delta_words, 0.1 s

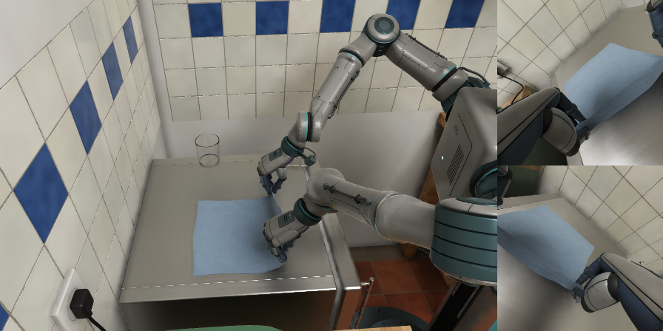R 61 707 772, 9 100 0, -99 9 -4, 0, tips 17 46 121, 20 60 122, 3 49 123, -12 52 120, -28 53 107. L 69 708 560, 9 100 0, 100 -9 4, 0, tips 17 -37 120, 22 -51 120, 4 -48 123, -12 -48 120, -28 -50 106. Camera 1609, -1 62 78, 100 2 0

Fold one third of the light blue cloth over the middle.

R left 28 up 6 near 2 tipaway 1 tipright 7t503529481i500485495m502490494r500500500l500500500 L left 28 up 6 near 3 tipright 7t503472486i497520491m502511494
